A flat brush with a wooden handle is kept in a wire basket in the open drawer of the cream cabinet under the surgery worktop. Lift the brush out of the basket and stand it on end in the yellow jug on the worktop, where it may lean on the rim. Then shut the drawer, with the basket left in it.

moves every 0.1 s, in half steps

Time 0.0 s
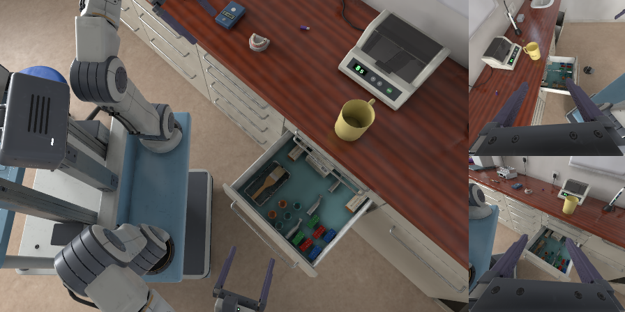C570 R495692258529549582595497469080e430632254 L470657389564569466449506414080e421632341

hold
R500506500 L500504500
R500516500e500516500 L500516500e500516500
R500528500e500530500 L500528500e500530500
R500532500e498536502 L500532500e500536500
L500522500
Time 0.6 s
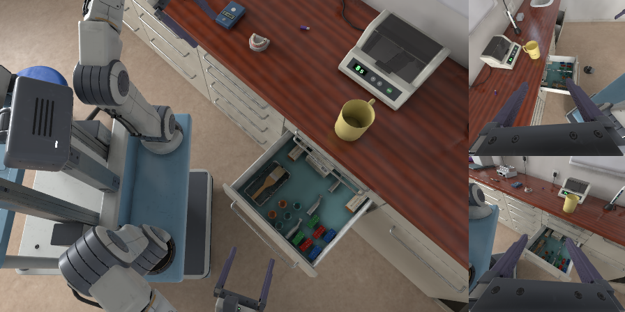C570 R495696258529549582595497469080e430636254 L470660389564569466449506414080e421636340

hold
R500502500 L500502500
hold
hold
hold
R509526511500492502500 L512520503498510502500
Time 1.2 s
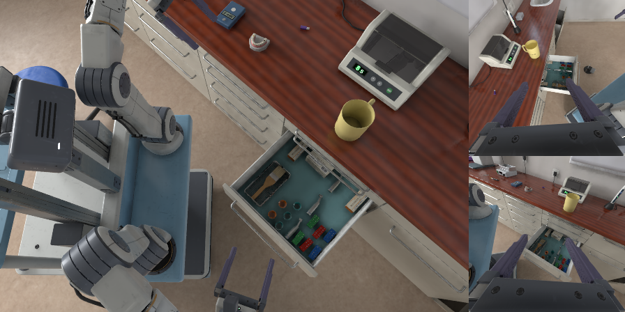C570 R495697258529549582595497469080e430637254 L470661389564568466449506414080e421637340

R519554522498484504494 L524542503497520506500
R530582536498478504500 L543574497497534510500
R533594540498474504492 L552594484501540512500
R535600545498472504500 L556610468505544513500
R537602545495472505491 L554616454510542513500
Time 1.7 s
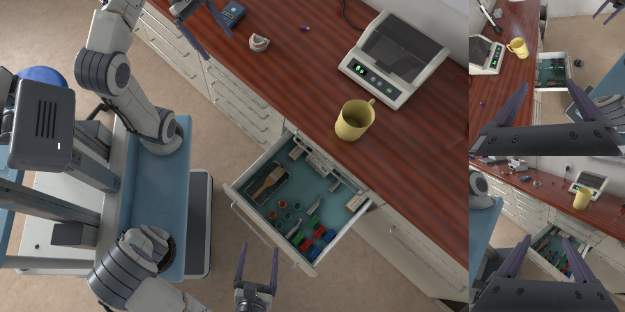C570 R500712264514550585599500484066e442640247 L478676387551572453431501428080e420636349

R535602546496472503500 L549618443513542512500
R533602546496474503489 L546620437515540510500
R531602546496474503500 L540620434515540510500
R529602546496474503489 L536620432517538510495
R528604548496476502500 L534618432517538510500
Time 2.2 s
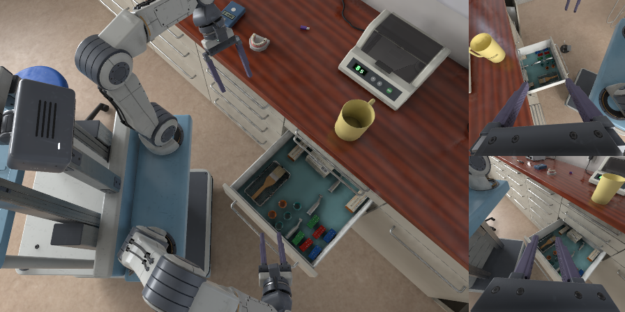C570 R508734274495553585600503504035e462650243 L488701374530580448412501452075e421636353

R528604548498476502490 L532620431519538508497
R526604550498476502500 L530622433519540508500
R524604549498476500490 L526622435519540506495
R522604551496476500500 L524624436519540506500
R520604551496478500494 L522624438519538506495
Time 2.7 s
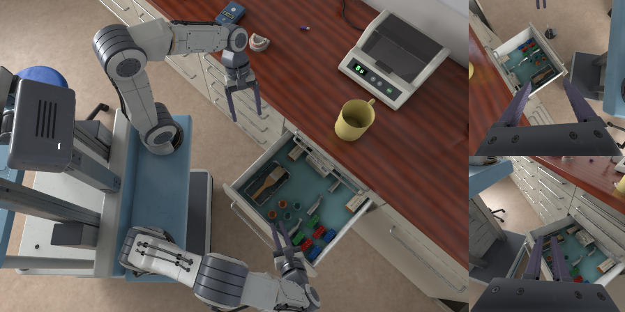C570 R513756284480554581598504522015e481665245 L494727360510588454402500479067e430636359

R518604551496478500500 L519626440519538506500
R516606550496478498500 L517626442521538507495
R514606550498478498500 L515628443522538505500
R512606550498478498492 L515630445522540503495
R510606550496478498500 L512630447522540503500
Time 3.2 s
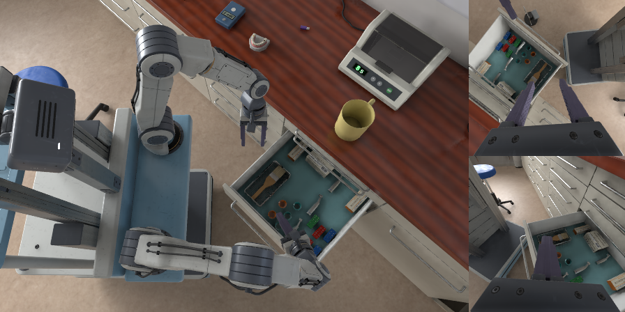C570 R517778295467556576593504538000e495683252 L497754348495595468400497507052e450641360

R508606551496478498500 L510632451522540501496
R506606551497480496500 L508632453522538501500
R504606551497480496500 L506632454522538499497
R502606549497480496500 L505632456521538496500
R498608548497480496500 L503634456519538494500
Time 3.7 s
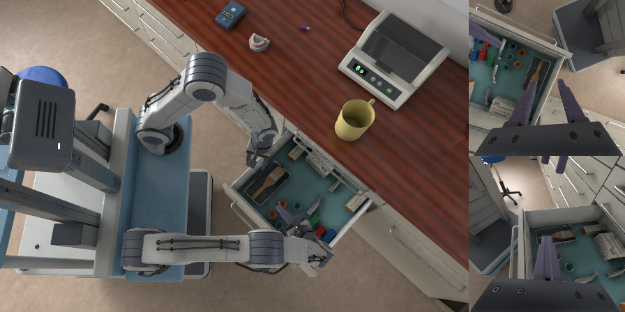C570 R519800305456559568585503552000e502704262 L499782337488598486406493534045e474654350

R494610548497480494500 L503636458517536492500
R490610547497480494500 L501636458515536490497
R487610543497480494500 L501636462512534487500
R483608540497480494500 L499636462510534487500
R482598534497482494500 L496634467506534487500
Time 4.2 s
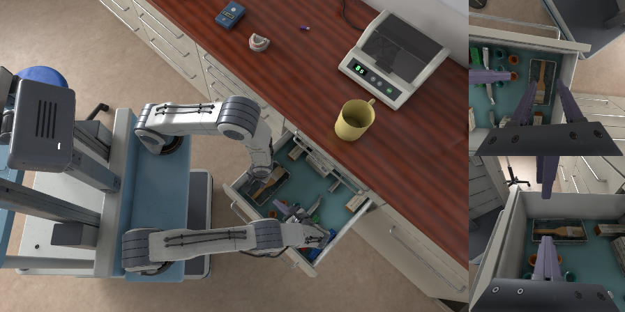C570 R517823315449562560577502564000e503727272 L499811329493600499418494557042e490675334

R481582526497484494500 L493630471502532486500
R488552515 L490614481499526490500
R493526507 L489590489497520492500
L493556495497512496500
R500502502500500498500
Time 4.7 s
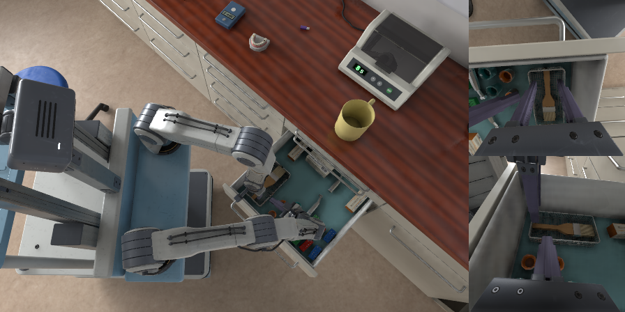C570 R514834318447564555572501569000e500738275 L497833325499600500429499571042e496696325

hold
hold
hold
R500508502 L504520502500502500500
R499516506 L507542505
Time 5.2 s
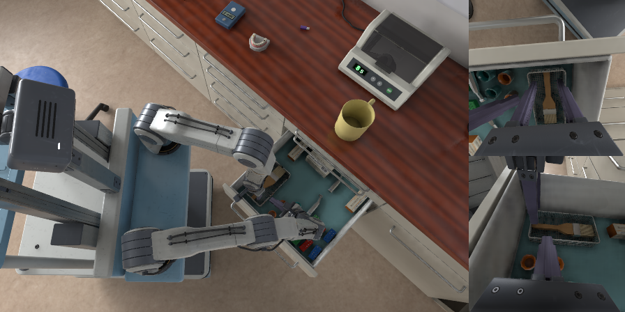C570 R514834318447564555572500569000e500738276 L497835325500600500430500571042e497698325

R497524510 L507560507
R497526512 L505562505
R497524512 L504554502
R495526511 L502544500
R493524511 L500530500
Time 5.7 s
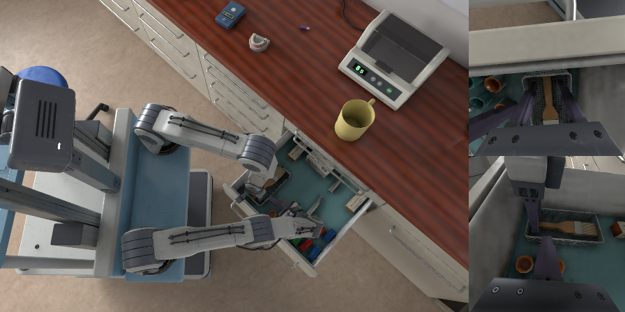C570 R514839321447564555572500569000e498745277 L498847326500600500431500572042e499709326

R491524511 L500522500
hold
hold
R500502502
L500500500500500500460
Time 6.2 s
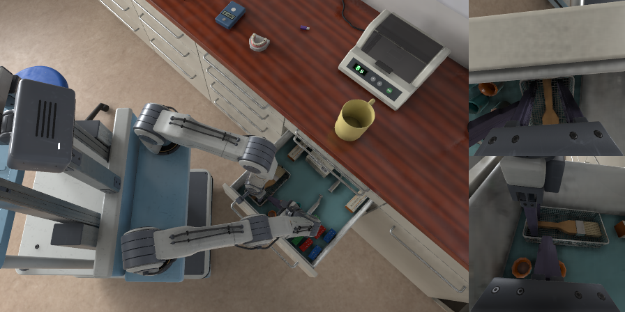C570 R513842322447564555572500569000e497748277 L498849326500600500430500572042e500712325

L500500500500500500460
L500500500500500500477
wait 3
R489500509 L491500509
R479502520 L482498518
R470502529 L473498527
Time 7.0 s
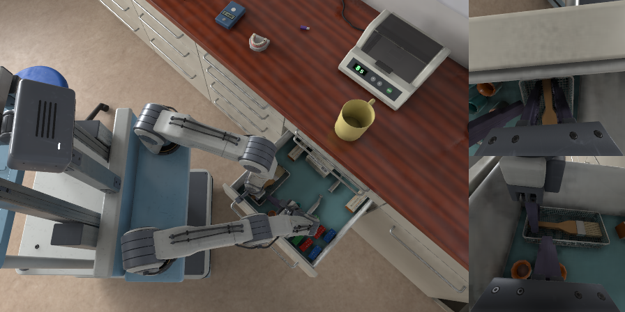C570 R511843323447564555572500569000e497747278 L497849327500600500431500572022e500712326

R470502529 L473498527
R475508525 L479498520
R479514520
R486516512 L498498504500502500500
hold
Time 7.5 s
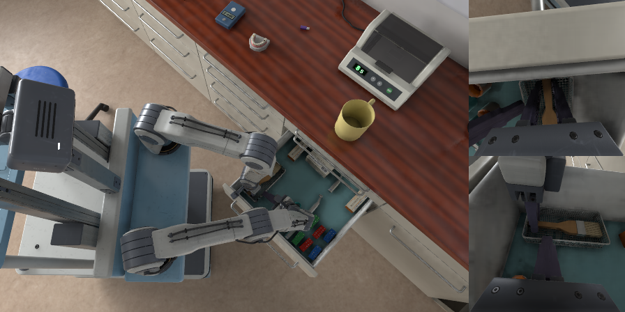C570 R507843328447564555572500569000e497745282 L493849331500600500431500572022e501713328

L502498498
hold
hold
hold
R489514511 L500498500
R486514512 L498498502
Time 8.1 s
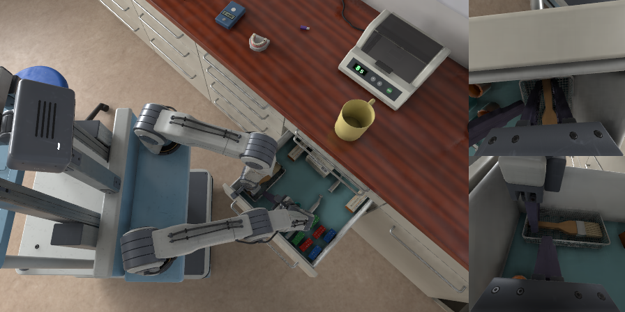C570 R507843328447564555572500569000e497745281 L493849331500600500431500572022e501713329

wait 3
R486516512 L498492502
L498488500
L500486500
hold
hold
R486516514
hold
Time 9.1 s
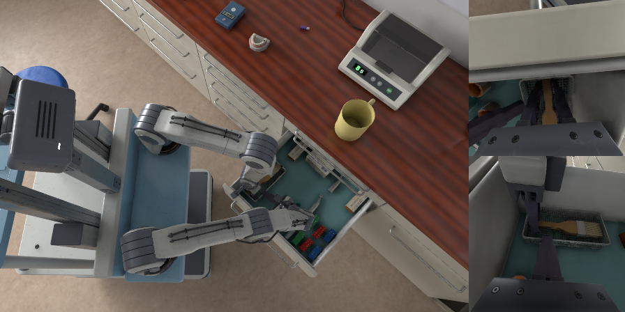C570 R507843328447564555572500570000e497744282 L493849331500600499431500572022e501713329

hold
hold
hold
hold
hold
hold
hold
hold
hold
hold
L498488500
hold
hold
hold
L498488500
hold
hold
hold
L498488500
L498486500
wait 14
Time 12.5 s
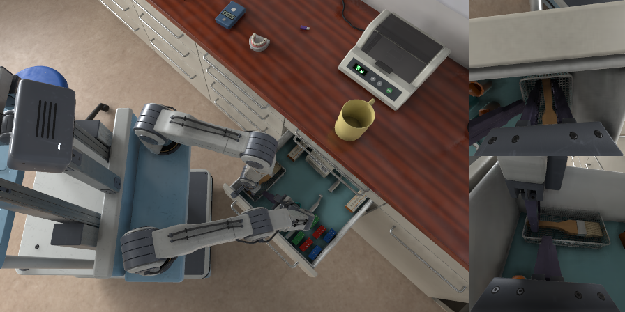C570 R507843328447564555572500570000e497744282 L493849331499600499431500572022e501712329

hold
hold
L498486500
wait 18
L498488500
hold
hold
hold
hold
L498488500
hold
hold
hold
hold
L498488500
hold
hold
hold
hold
L498488500
hold
hold
hold
L498486500
hold
hold
hold
hold
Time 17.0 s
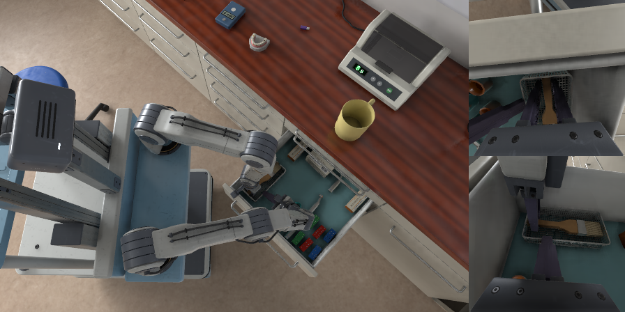C570 R508843328447564555572500570000e497744282 L493848331499600499431500572022e501711329

hold
hold
hold
hold
hold
hold
hold
hold
hold
hold
hold
hold
L498486500
L500486500
hold
hold
hold
hold
L500486500
hold
hold
hold
hold
hold
hold
L500486500
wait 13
L500486500
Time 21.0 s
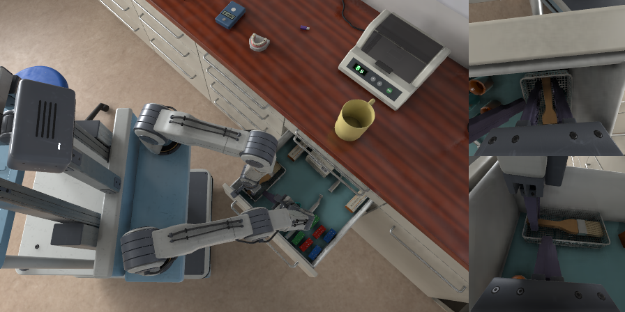C570 R508843328447564555572500570000e497744282 L493847331499600499431500572022e501711329

hold
hold
hold
hold
hold
hold
hold
hold
hold
hold
hold
hold
hold
hold
hold
hold
L500486500
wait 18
R482516512 L498486500
hold
hold
hold
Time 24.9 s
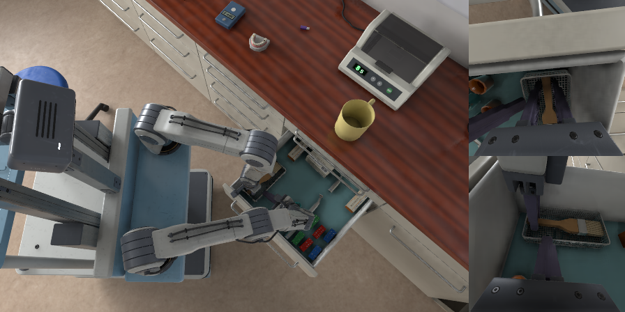C570 R508843328447565555572500569000e497744282 L493847331499600499431500572022e501710329

hold
hold
hold
hold
hold
hold
L500486500
hold
hold
hold
hold
hold
hold
hold
hold
hold
hold
hold
L500486500
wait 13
L500486500
hold
hold
hold
hold
hold
hold
hold
hold
hold
hold
hold
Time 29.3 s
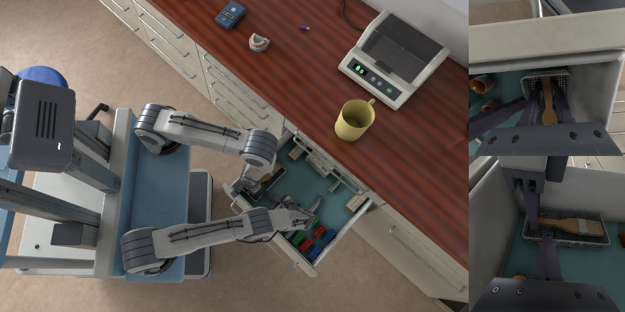C570 R508843328447565555572500569000e497744282 L493846331499600499431500572022e501709330

hold
hold
hold
L500486500
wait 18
L500486500
hold
hold
hold
hold
hold
hold
hold
hold
hold
hold
hold
hold
L500486500
hold
hold
hold
hold
L500486500
hold
hold
hold
hold
L500486500
hold
hold
hold
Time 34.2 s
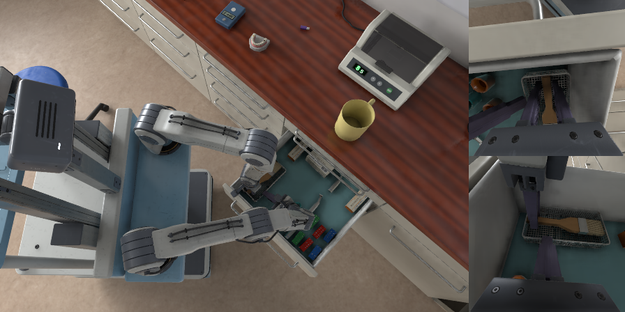C570 R508843328447565555572500569000e497744282 L493845331499600499431500572022e501709330

hold
L500486500
hold
hold
hold
hold
L500486500
hold
hold
hold
hold
L500486500
hold
hold
hold
hold
L500486500
hold
hold
hold
hold
hold
L500486500
hold
hold
hold
hold
hold
L500486500
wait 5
L498486500
hold
hold
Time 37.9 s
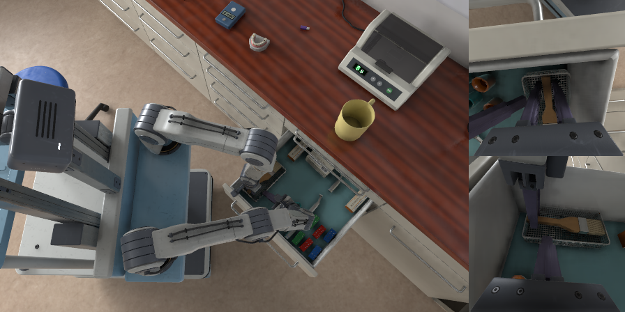C570 R508843328447565555572499569000e497744282 L493845332499600499431500572022e501708330

hold
hold
L498484500
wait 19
L500486500
hold
hold
L500484500
hold
hold
hold
hold
hold
hold
hold
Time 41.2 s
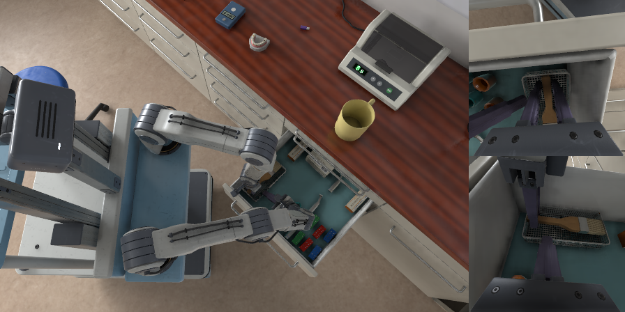C570 R508843328447565555572500569000e497744282 L493844332499600499431500572022e501707330

hold
hold
hold
hold
hold
hold
hold
hold
hold
hold
L500486500
hold
hold
hold
L500486500
hold
hold
hold
L500486500
hold
hold
hold
L500484500
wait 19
L500486500
hold
hold
hold
hold
L500486500
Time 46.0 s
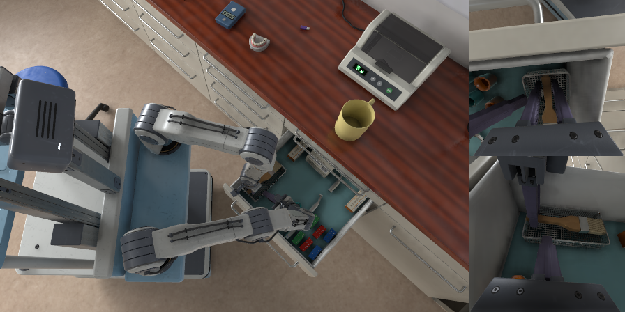C570 R508843328447565555572499569000e497744282 L493843332499600499431500572022e501707330

hold
hold
L500484500
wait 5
L500486500502500498500
hold
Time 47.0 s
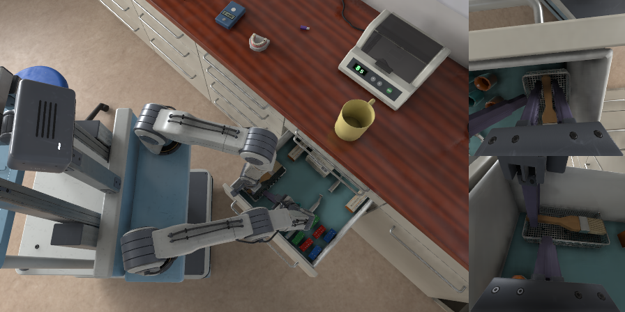C570 R508843328447565555572499569000e497744282 L493843332499600499431500572022e501707330

hold
hold
hold
L500486500
hold
hold
hold
hold
L500484500
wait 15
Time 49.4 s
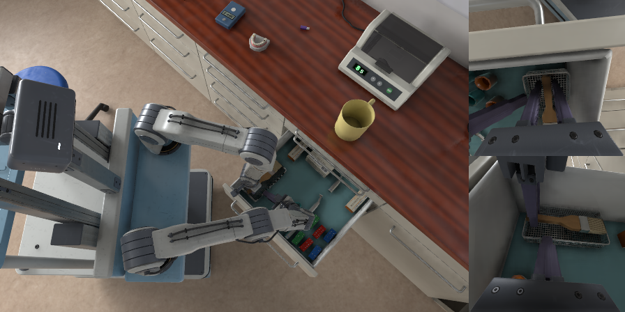C570 R508843328447565555572499569000e497744282 L493843332499600500431500572022e500706330

hold
hold
hold
L498486500
hold
hold
hold
hold
hold
L498484500
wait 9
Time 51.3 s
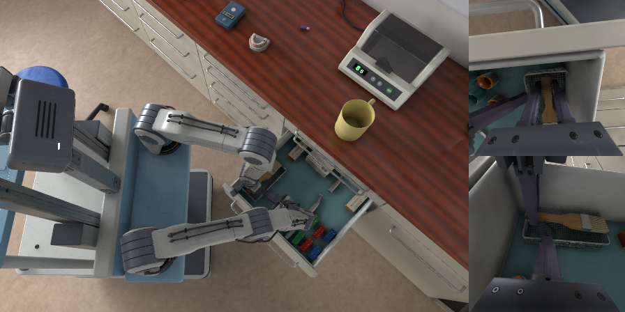C570 R508843328448565555572499569000e497744282 L493841331500600500431500572022e500705329

hold
hold
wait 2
R488498503 L502474500
R495480495 L502444500
R506454487 L500406500
